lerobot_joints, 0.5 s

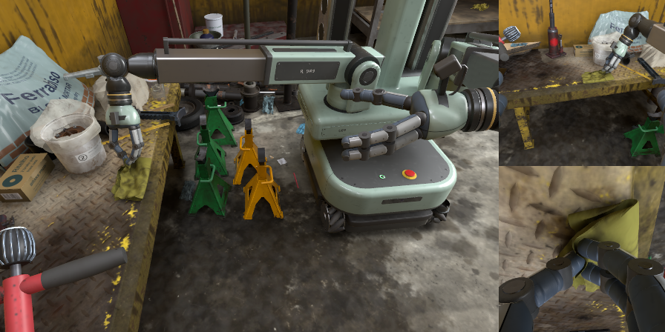R joints 81 98 269 25 -90 -159, 266 -858 490, 44 -5 -90, 17 98 3, 0, tips 0 -6 147, 12 4 148, -12 6 148. L joints -29 106 244 76 -81 19, 540 -370 759, -27 -95 -18, -96 28 0, 126, tips 0 75 145, 12 -74 147, -12 -74 147. Torso joints 106. Camera 916 -546 1024, -73 3 -68, 8 100 -4
{"right_j1.pos": 80.8, "right_j2.pos": 97.9, "right_j3.pos": 269.0, "right_j4.pos": 25.1, "right_j5.pos": -90.0, "right_j6.pos": -158.8, "right_grip.pos": 0, "right_thumb_x.pos": 0.0, "right_thumb_y.pos": -6.2, "right_thumb_z.pos": 146.7, "right_index_x.pos": 11.5, "right_index_y.pos": 4.5, "right_index_z.pos": 148.1, "right_middle_x.pos": -11.5, "right_middle_y.pos": 5.8, "right_middle_z.pos": 147.7, "left_j1.pos": -29.0, "left_j2.pos": 106.4, "left_j3.pos": 243.6, "left_j4.pos": 76.5, "left_j5.pos": -80.8, "left_j6.pos": 18.6, "left_grip.pos": 100, "left_thumb_x.pos": 0.0, "left_thumb_y.pos": 75.1, "left_thumb_z.pos": 145.5, "left_index_x.pos": 11.5, "left_index_y.pos": -74.1, "left_index_z.pos": 146.5, "left_middle_x.pos": -11.5, "left_middle_y.pos": -74.1, "left_middle_z.pos": 146.5, "t1.pos": 106.0}

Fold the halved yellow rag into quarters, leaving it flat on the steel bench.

{"right_j1.pos": 80.9, "right_j2.pos": 99.3, "right_j3.pos": 263.4, "right_j4.pos": 25.1, "right_j5.pos": -91.6, "right_j6.pos": -158.2, "right_grip.pos": 0, "right_thumb_x.pos": 0.0, "right_thumb_y.pos": 18.5, "right_thumb_z.pos": 132.1, "right_index_x.pos": 11.5, "right_index_y.pos": -16.1, "right_index_z.pos": 137.3, "right_middle_x.pos": -11.5, "right_middle_y.pos": -13.6, "right_middle_z.pos": 137.3, "left_j1.pos": -29.0, "left_j2.pos": 106.4, "left_j3.pos": 243.6, "left_j4.pos": 76.5, "left_j5.pos": -80.8, "left_j6.pos": 18.6, "left_grip.pos": 100, "left_thumb_x.pos": 0.0, "left_thumb_y.pos": 75.2, "left_thumb_z.pos": 145.4, "left_index_x.pos": 11.5, "left_index_y.pos": -74.1, "left_index_z.pos": 146.5, "left_middle_x.pos": -11.5, "left_middle_y.pos": -74.1, "left_middle_z.pos": 146.5, "t1.pos": 106.0}
